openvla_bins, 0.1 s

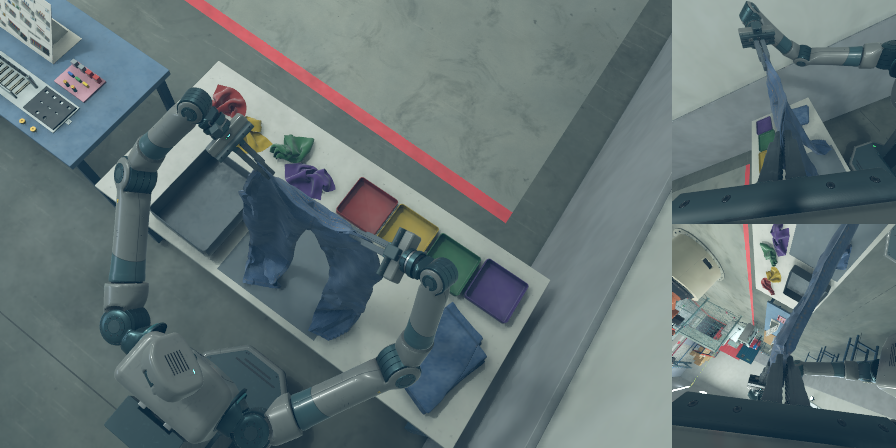R 54 27 1354, -72 -37 59, -46 89 0, 5. L -185 -139 1404, 65 60 46, -66 75 -4, 5. Base. Camera 2976, 5 -34 -94

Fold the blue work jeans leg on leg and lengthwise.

133 122 140 131 130 125 14 134 123 140 131 129 129 13 128 128 128
